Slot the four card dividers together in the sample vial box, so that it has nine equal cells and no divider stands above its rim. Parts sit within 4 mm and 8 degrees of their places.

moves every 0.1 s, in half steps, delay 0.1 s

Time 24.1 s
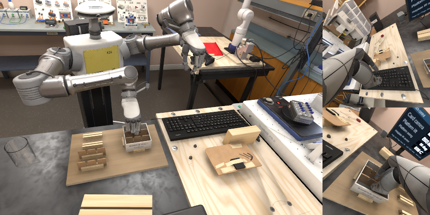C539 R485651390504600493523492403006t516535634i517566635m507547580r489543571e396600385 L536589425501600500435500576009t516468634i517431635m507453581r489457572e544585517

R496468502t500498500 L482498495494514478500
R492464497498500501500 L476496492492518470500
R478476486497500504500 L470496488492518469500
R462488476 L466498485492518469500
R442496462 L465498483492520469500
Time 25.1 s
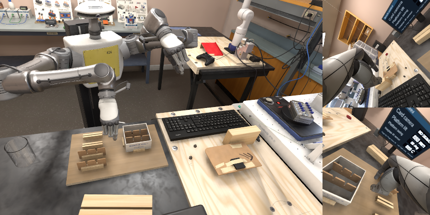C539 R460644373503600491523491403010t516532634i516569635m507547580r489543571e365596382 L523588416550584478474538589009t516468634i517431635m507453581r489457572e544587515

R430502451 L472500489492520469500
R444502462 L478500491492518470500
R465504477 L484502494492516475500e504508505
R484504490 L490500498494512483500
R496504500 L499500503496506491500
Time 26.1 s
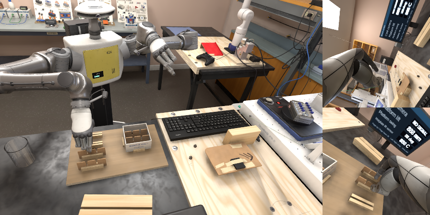C539 R445646362503600492523491403010t516532634i516569635m507547580r489543571e350597385 L517588412567564461503549587009t516468634i517431635m507453581r489457572e545589516

hold
hold
hold
R502498504
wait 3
R500506504t501504500i501497500 L497498504498506501500
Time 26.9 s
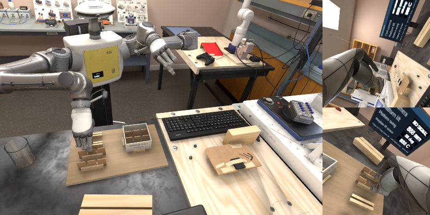C539 R445646362503600492523491403010t516532634i516569635m507547580r489543571e350597385 L518588412567564462503549587009t516468634i517431635m507453581r489457572e545589516

R500518504t501506500i501496500 L495498503496512502500
R502522504i500496500 L494500501492518502500
R501520502t501505500i500496500 L491502500490524503500
R501512502t501504500i500496500 L486504498490528503500
Rt501504500i501495500 L481504493491528504500
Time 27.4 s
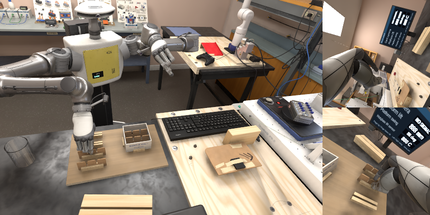C539 R445652362503600492523491403000t517540634i517563635m507547580r489543571e350599384 L514588410557562446518555582009t516468634i517431635m507453581r489457572e548595521

Rt501504500i501495500 L480502492491526504500
Rt501504500i501495500 L480504490490526503500
R499496503t500501500i500497500 L480504490490528503500
R499490503t500504498i500496498m500500499r500500499 L480504492490528503500
R499470503t501509496i501492496m500500497r500500497 L480504492490528503500
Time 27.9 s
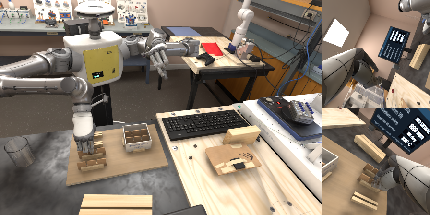C539 R445651362503600492523491403000t517542635i518558636m507547580r489543571e350599384 L508590406539558429536561570009t516468634i517431635m507453581r489457572e551604524

R501448502502500499500t501512496i502490496m500500496 L480504490491528504500
R498432501508502494500t501511496r500500497 L480506490489526505500e504532505
R498426501516504488500t501510497m500500497r500500497 L480506490489526505500e504532503
R500440500524504482500t500509497m500500497r500500497 L479504488490528503500e504536498
R500456500528504480500t500509497m500500497r500501497 L479504488490528503500
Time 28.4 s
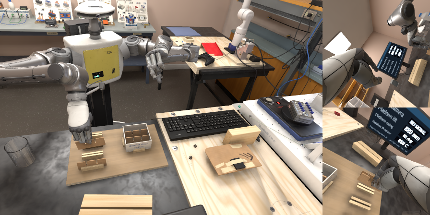C539 R446635362511599503521501402000t517544634i518558635m507547575r489543566e347594386 L501591402518552417550568553009t516468634i517431635m507453581r489457572e552612525

R502468499529506477500t500510497m500500497r500501497 L481506487491526504500
R504474503531506476500t500510496m500500497r500501497 L481506487491526504500
R504472505531506476500t500510496m500500497r500501497 L481504489490528503500
R507470505529506477500t500510496m500500497 L480504490490528503500
R507470505530506479500t500510497m500501497r500501498 L479504488491526504500
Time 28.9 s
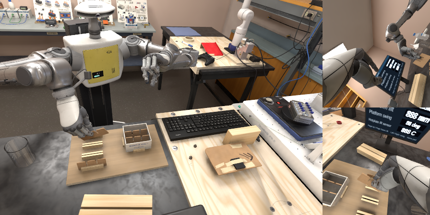C539 R448626363533590529518524405000t517544634i518558635m507547570r489545561e342596387 L495592398494545411559573533009t516468634i517431635m507453581r489457572e552617524

R507470505530506479500t500510497r500502499 L481504487491526504500
R507472505529506477500t500510497 L481506487490528503500
R508472507531506476500t500510497 L481504487490526503500
R506472508531506476500t500510496 L481504487491526504500
R506472508529506477500t500510496 L481504487491526504500
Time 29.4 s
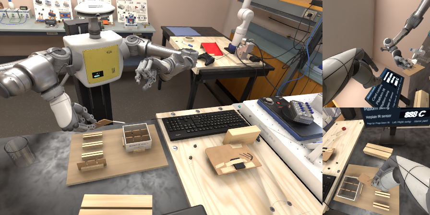C539 R451618365552569550520547414000t517544634i518558635m507548568r489547560e340600387 L488594394470536412562577511009t516468634i517431635m507453581r489457572e550616518

R508472507529506477500t500510497 L481506487490526503500
R508472507529506477500t500510497 L481506487490526503500
R508474507531506476500t500510497e496516500 L481504487491526504500
R509474509532506478500t500510496e496516500 L478504486493528503500
R509472509529506477500t501510496e495526498 L480504485492528502500
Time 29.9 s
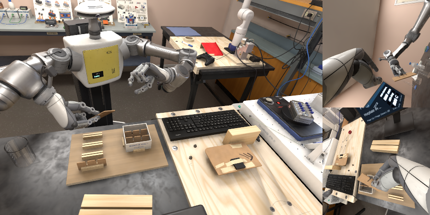C539 R454610367567540562527565429000t517544634i518558635m507548568r489547560e337604387 L482595389447528420560579488009t516468634i517431635m507453581r489457572e546613508

R509474509529506477500t500510497i501490496 L482502486490526503500
R507478510531506476500t500509497 L482504486490526503500
R507480510531506476500t501510497 L481506485490526503500
R506486508529506477500t501510496 L475506481493526503500
R503492507529506477500t501510496 L472506478493524503500
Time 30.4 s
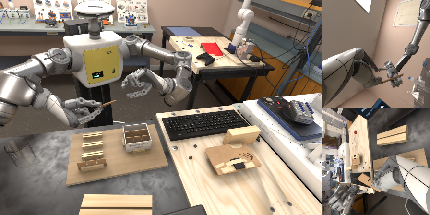C539 R456603369576507565539575447000t517544634i518558635m507548568r489547560e334612388 L476597385428520434552579467009t516468634i517431635m507453581r489457572e536613493

R501498506529506477500t501510496 L470504479494516501500
R501502506526506481500t501510496 L471504481496510502500
R501502506516504488500t501510497 L479502488498504501500
R501500506508500494500t501510497 L488500494
Rt501510497 L496498502
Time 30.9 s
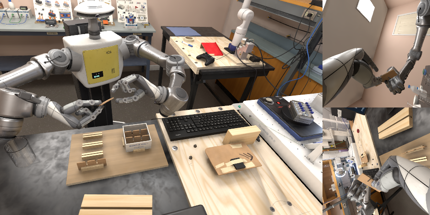C539 R456602369578484560547578459000t517543634i518558635m507548568r489547560e331619388 L469598380422517440548578460009t516468634i517431635m507453581r489457572e527614483

Rt501510496
Rt501510496
Rt501510496
Rt501510497 L497500504t500499500i500501500
Rt501510497 L492502497t501496500i500504500
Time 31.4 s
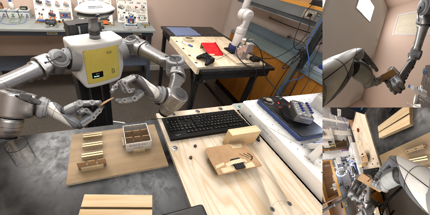C539 R456602369578483561548578460000t517543634i518558635m507548568r489547560e331620388 L469598380422517440548578460009t516467634i517432635m507453581r489457572e527614483

Rt501510497 L485504492503500501500
Rt501510497 L481504489t500496500i500504500
Rt501510496 L484502490t500497500i500504500
Rt501510496 L490500498t500497500i500504500
Rt500510496 L497500504t501497500i501505500
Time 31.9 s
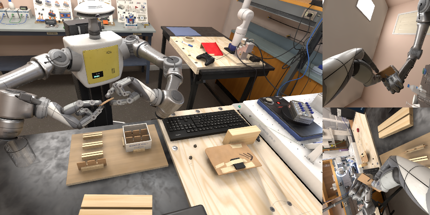C539 R456602369578483561548578460000t517543634i518558635m507548568r489547560e331620388 L465599376422518440548579461000t517462634i517438635m507453580r489457572e524615480

Rt500510497 Lt501497500i501505500
Rt500510497 Lt501497500i501505500
Rt500510497 Lt500497501i500504500
Rt500510496 Lt499500500i500502499
Rt500510496 Lt500496498i501506497m500500499r500500499
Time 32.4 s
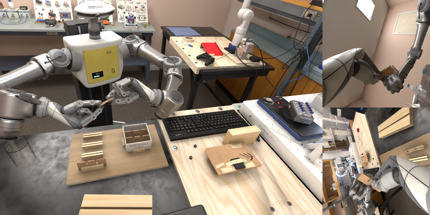C539 R456602369578483561548578460000t517543634i518558635m507548568r489547560e331620388 L465599376422518440548579461000t517459635i518443636m507453580r489457572e524615480

Rt500510496 Lt501491496i502509496m500500496r500500497
Rt500510497 Lt501486495i501507496r500500497
Rt500510497 Lt502486495i501506497m500500496r500500497
Rt500508498i501493498 Lt501488496m500500497r500500497
Rt500503499i500498499 Lt501490497i502510496m500500497r500500497
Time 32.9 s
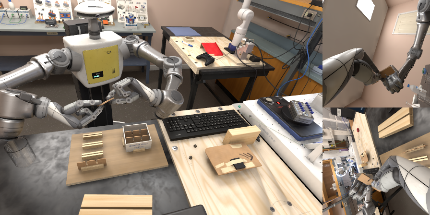C539 R456602369578483561548578460000t517543634i518558635m507548568r489547560e331620388 L465600376422518440548579461000t517458633i518443635m507453575r489456567e524615480

R499500503t500500499i500500499 L500500504t501491497m500500497r500500497
R500502504t500499500i500500499 L500502504
R500502504t500499500i500501500 L500502504t500491497m500500497r500499497
R499502503t500499500 L503502505t500491497m500500497r500499497
R496502500t500497499i500503500 L504500509t500490497m500500497
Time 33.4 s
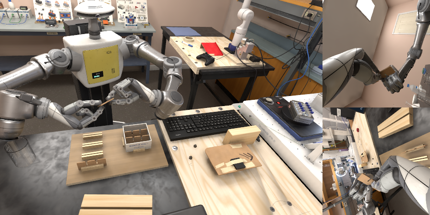C539 R456603369578483561548578460000t517541634i518560635m507548568r489547560e331620388 L465600376422518440548579461000t517458634i518444635m507453570r489456563e524616480

R488502493498500501500t499493500i499507500m500499503r500499503 L511496514502500499500t500490497m500499498r500499498
R478502486495500503500t499492500i499508500m500500505r500497506 L521492521505498497500
R476500483486498509500t499494501m500497506r500497507 L524490522512494492500
R480498481478496515500m500499507r500498506 L521490521520492486500t500490496m500499499r500499499e525452528
R486494485472494520500r500500505e519460493 L517490516526490481500t500490496
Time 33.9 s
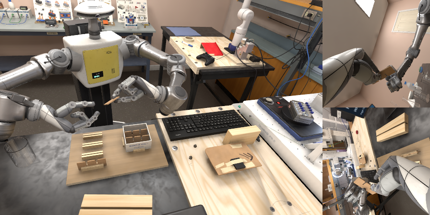C539 R451605364578494563544577453008t516533634i517568635m507546575r489543568e330617389 L470600380426528439554579470000t517458634i518444635m507452568r489454560e530610486

R492492488471494523500m500501504r500500503 L511490510530490479500t500491497
R497490490469494524500 L509492509530490479500
R500492491469494524500m500501502 L511492508530488479500
R503492492469494524500 L511492508530488479500t501490497
R501490493469494524500 L511492508527488478500
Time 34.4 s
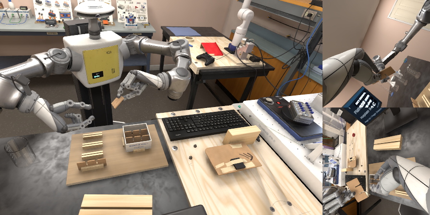C539 R450605361571528564531569435010t516532634i517569635m507547580r489543571e336606387 L474599382440558445570571499000t517458634i518444635m507451568r489454560e531592492

R500490491468494522500 L509500509527490478500
R501492493468494522500 L508512507530488479500
R502492495471494523500 L509530505530488479500
R502492495471494523500 L510548506530490479500
R501492493468496522500 L510564506530490479500
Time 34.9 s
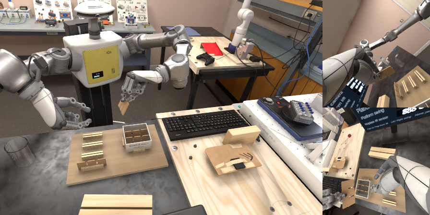C539 R449604357558559556523554419010t516532634i517569635m507547580r489543571e344598386 L477607383459582459581553524000t517458634i518444635m507451568r489454560e526578493

R502496495468494522500 L510574506529488477500
R503508496469494524500 L508578507529488477500
R502524495469494524500 L507578505530488479500e462488472
R502542495468494522500 L506574504530488479500
R502560495470494521500 L503564501527490478500
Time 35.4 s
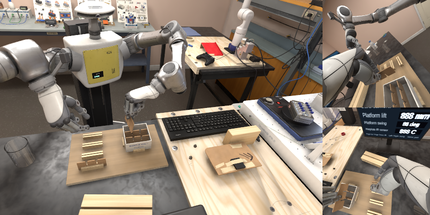C539 R449611354540584537519533407010t516532634i517569635m507547580r489543571e348593386 L480630385480596482585526545000t517458634i518444635m507451568r489454560e518574488

R502572495470494521500 L501546502524490480500
R503578496469494524500 L499530503519492484500
R503578496469494524500 L499514503511496490500
R503578496470494521500e513510494 L500504504
R503574501470494521500e515506495 L500502504
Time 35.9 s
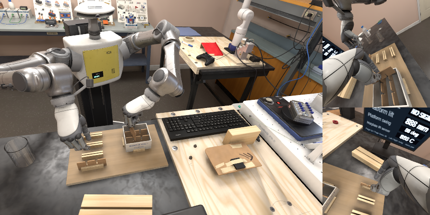C539 R449633350519597513520509402010t516532634i517569635m507547580r489543571e349596385 L481638385492600496585509552000t517458634i518444635m507451568r489454560e510572483

R504566503470494521500 L500500504500500500500
R504550503474496519500
R502532504479496517500
R500516504487498511500
R500506504493500503500
